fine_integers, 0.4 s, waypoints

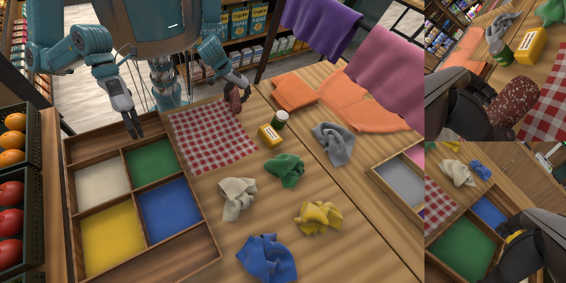R 467 -200 914, 0 0 -100, 100 0 0, 96, tips 15 -12 123, 21 106 124, 4 106 125. L 446 182 828, 0 0 -100, -43 -90 0, 41, tips 15 -16 124, 21 -72 125, 4 -72 126. Base. Camera 891 -159 1379, -47 26 -85, 43 90 4
46702,-20002,91431,-22214,-22215,5,9600,1503,-1193,12310,2122,10562,12425,404,10616,12531,44611,18198,82849,-30617,6962,-56,4057,1508,-1621,12404,2082,-7156,12489,364,-7201,12553,0,0,0

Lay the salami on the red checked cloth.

46690,-19999,91439,-22210,-22222,0,9600,1501,-1190,12311,2123,10560,12426,403,10614,12531,46017,11531,82821,-28056,14106,35,2585,1730,-3912,11931,2034,-5598,12095,409,-6396,12250,-7,11,0
